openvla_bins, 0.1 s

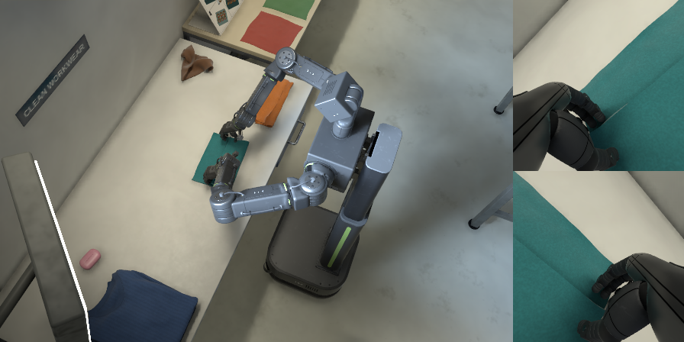R -120 -144 2148, 11 52 84, -95 -20 25, 36, tips 13 16 104, 18 64 105, 3 66 105, -10 63 102, -23 65 92. L -176 33 2047, 12 52 84, 95 20 -26, 34, tips 13 -18 104, 18 -64 105, 3 -65 105, -11 -63 102, -23 -64 92. Base. Camera 2641, 3 -49 -87

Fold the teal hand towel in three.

121 125 129 130 124 131 117 128 128 128 128 128 128 128 128 128 128 128 128 128 128 128 121 126 129 128 125 130 114 128 128 128 128 128 128 128 128 128 128 128 128 128 128 128 128 128 128
